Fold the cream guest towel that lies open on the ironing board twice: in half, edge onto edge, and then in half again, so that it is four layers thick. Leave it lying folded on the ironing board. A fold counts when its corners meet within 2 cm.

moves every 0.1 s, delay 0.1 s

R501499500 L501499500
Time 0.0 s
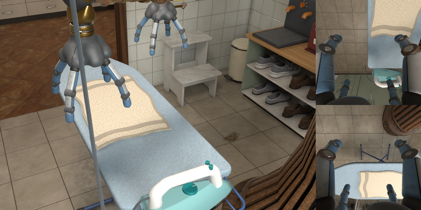C533 R501642605500600500469500405195t500390679i609500679m500609679r391500679e593577655 L451622459500600500531500595196t500610679i610500679m500390679r390500679e530561527

Li503500499r497500499
Li513500495r487500495
Li523500489r477500489
Li529500483r471500483
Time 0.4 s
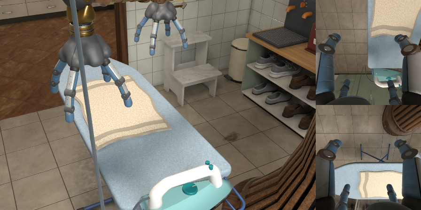C533 R501642605500600500469500405195t500390679i609500679m500609679r391500679e593577655 L451622460500600500531500595196t500610679i622500674m500390679r378500674e530560527

Li523500484r477500484
Li514500489r486500489
Li507500494r493500494
hold
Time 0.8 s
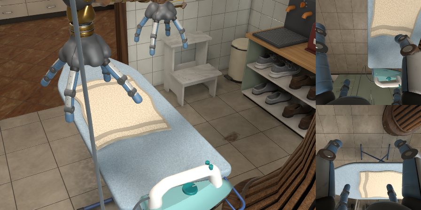C533 R501642605500600500469500405195t500390679i609500679m500609679r391500679e593577655 L451622460500600500531500595196t500610679i645500658m500390679r355500658e530560527

hold
Ri503500499r497500499
Ri513500494r487500494
Ri523500489r477500489
Ri526500486r474500486
Ri522500486r478500486
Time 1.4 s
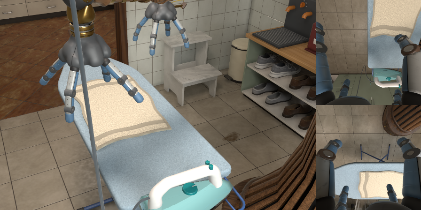C533 R501642605500600500469500405195t500390679i626500672m500609679r374500672e593577655 L451622460500600500531500595196t500610679i646500658m500390679r354500657e530560527

Ri515500488r485500488
Ri509500492r491500492
hold
Rt500501500 Lt500499500m500501500
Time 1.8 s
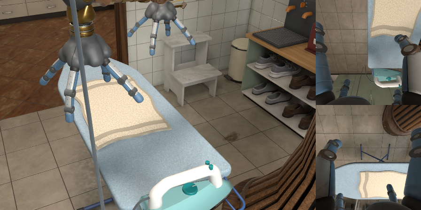C533 R501642605500600500469500405195t500390679i644500658m500609679r356500658e593577655 L451622460500600500531500595196t500610679i646500658m500390679r354500657e530560527

R501499496t500506500m500494500 L501501503t500494500m500506500
R501498490t500511500m500489500 L501503508t500488500m500512500
R502498490t500511500m500489500 L501503508t500489500m500512500
Rt500509500m500489500 Lt500491500m500511500
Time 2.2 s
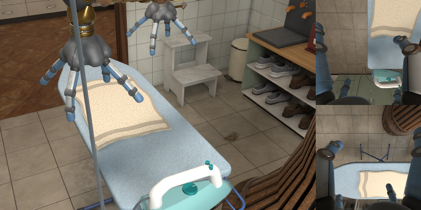C533 R501642603500600500469500405182t500399679i646500657m500601679r354500657e592578653 L451623462500600500531500595182t500601679i646500658m500399679r354500657e531561529

Rt500506500m500489500 Lt500494500m500511500
Rt500505500m500489500 Lt500495500m500511500
Rt500505500m500489500 Lt500495500m500511500
Rt500507500m500489500 Lt500493500m500511500
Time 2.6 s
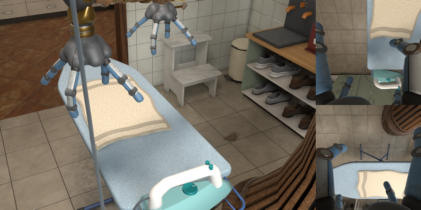C533 R501642602500600500469500405161t500408679i646500657m500588679r354500657e592578653 L451623462500600500531500595160t500592679i646500658m500413679r354500657e531561529

Rt500508500m500489500 Lt500492500m500511500
R502499499t500508500m500489500 L502498500t500492500m500511500
Rt500508500m500489500 Lt500492500m500512500
Rt500508500m500489500 Lt500492500m500512500
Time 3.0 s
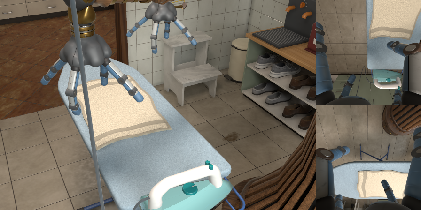C533 R501642602500600500469500405138t500417679i646500657m500575679r354500657e592578653 L451623462500600500531500595138t500583679i646500658m500426679r354500657e531561529

Rt500508500m500488500 Lt500492500m500512500
Rt500508500m500488500 Lt500492500m500512500
Rt500508500m500488500 Lt500492500m500512500
Rt500510500m500487500 L502499499t500490500m500512500
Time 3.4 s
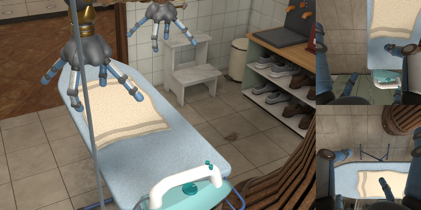C533 R501642602500600500469500405115t500427679i646500657m500561679r354500657e592578653 L451623462500600500531500595113t500573679i646500658m500440679r354500657e531561529

Rt500511500m500487500 Lt500489500m500513500
Rt500512500m500487500 Lt500488500m500513500
Rt500512500m500494500 L501499500t500488500m500506500
Rt500513500m500494500 L500498500500501500500t500487500m500505500
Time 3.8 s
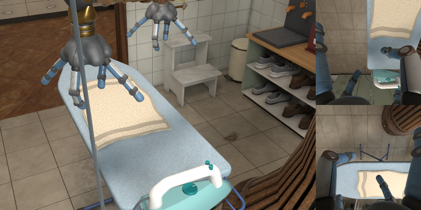C533 R501642602500600500469500405086t500441679i646500657m500546679r354500657e592578653 L451623462500600500531500595085t500559679i646500658m500455679r354500657e531561529

Rt500513500 L498497500499502500500t500487500
Rt500502499m500496499 L497497501498502500500t500498499m500504499
Rt500507497i497500503m500487495r503500503 L496496501498503500500t500493497i496500503m500512496r504500503
Rt500504500i501500500m500500499r499500500 L495494501498504501500t500496500i501500500m500500499r501500500e499503496
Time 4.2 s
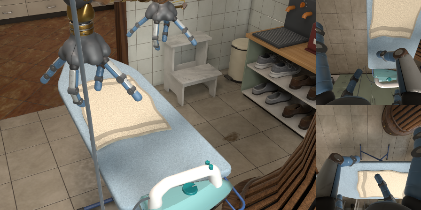C533 R501642602500600500469500405070t500452679i646500657m500542679r354500657e592578653 L450622462500600498534502594070t500548679i646500658m500459679r354500658e531561529

Rt500506499i499500501m500495498r501500501 L495494501497504501500t500494499i499500501m500505498r501500501e500505495
Rt500509498i494500505m500490497r506500505 L494494502497505500500t500491498i495500504m500510497r504500504e500504495
Rt500499501i498500502m500504502r502500502 L492493504496506500500t500500501i498500502m500496502r502500502e499503495
R501499500t500499502i502500498r498500498 L492493504496507500500t500501502i502500498r498500498e499504495
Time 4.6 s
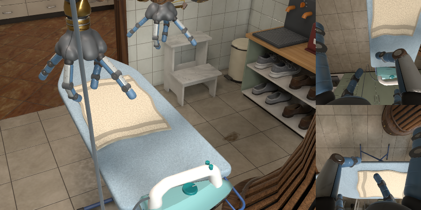C533 R501642602500600500469500405052t500461677i642500661m500532676r358500661e592578653 L446619463500600494541506591052t500539677i642500661m500468676r357500660e532563527

Rt500497502 L492492504496507500500t500504502m500490503e499504494
L491492506495508500500e500504494
L491492507494509499500e500504495
L492493508494509499500e500506494
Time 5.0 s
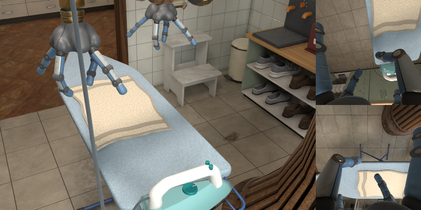C533 R501642602500600500469500405064t500458679i645500658m500541679r355500658e592578653 L442616465500599486551512585065t500542679i645500658m500458679r354500657e532565525

L491494510494509499500e501506494
L491494511493510498500e501505494
L493495512492511498500e501507493
L493496513492512498500e502507493
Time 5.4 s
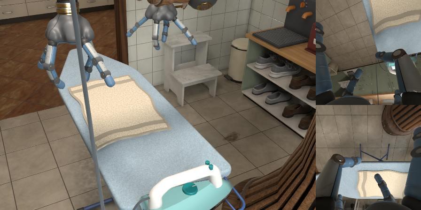C533 R501642602500600500469500405064t500458679i646500657m500542679r354500657e592578654 L438614470500597475564519575065t500542679i646500657m500458679r354500657e534569523

L494497514492512497500e501506493
L495500515491512496500e501507493
L496501517491513496500e502507494
L498503518490513496500e503508493
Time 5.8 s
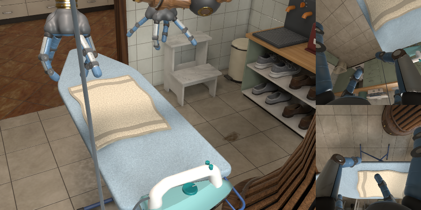C533 R501642602500600500469500405064t500458679i646500657m500542679r354500657e592578654 L434613476500593462578524558065t500542679i646500657m500458679r354500657e535573521

L500505519490513495500e503508493
L502508519489514494500e503508493
L503510519489514494500e503508493
L506513519488514493500e504508493
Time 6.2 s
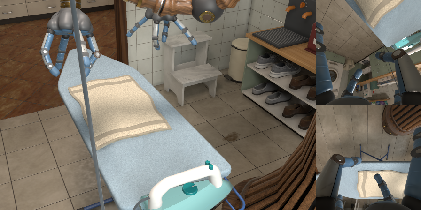C533 R501642602500600500469500405064t500458679i646500657m500542679r354500657e592578654 L434616484498585448590524536065t500542679i646500657m500458679r354500657e538578518

L508515518488514492500e504508494
L510518518488513492500e504508494
R501499499 L512520517487513492500e504508493
L511521514488514491500e504508492
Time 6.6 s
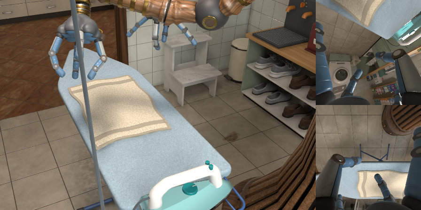C533 R501642602500600500469500405064t500458679i646500657m500542679r354500657e592578653 L437623492496574433598517513065t500542679i646500657m500458679r354500657e542583515

L508520509491515490500e502507490
L502518502496516489500e499506485
L495517497500518489500e496505480
L489516494504519488500e494503477
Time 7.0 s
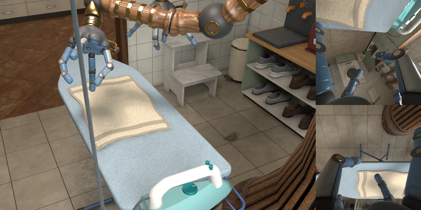C533 R501642602500600500469500405064t500458679i646500657m500542679r354500657e592578653 L438632496490567426599501487065t500542679i646500657m500458679r354500657e544588508

L489516493505520487500e493503476
L490516494506521487500e494504475
L493518497506521488500e496504474
L495518499506522488500e497504475
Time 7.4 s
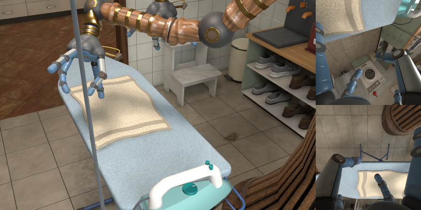C533 R501642602500600500469500405064t500458679i646500657m500542679r354500657e592578653 L433640494482574435589484457065t500542679i646500657m500458679r354500657e543591497

L496518500507522488500e498503475
L495516501509522489500e497502475
L495513503511522490500e497501475
L496511505512522491500e498501476
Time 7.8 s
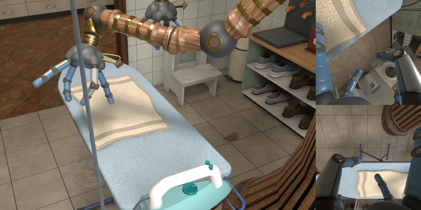C533 R501642602500600500469500405064t500458679i646500657m500542679r354500657e592578653 L431648495477583450566475429065t500542679i646500657m500458679r354500657e543593486

L497509506512522493500e498501476
L498506508512522494500e498500476
L499503510512522495500e498499477
L500500514511522496500e498498477
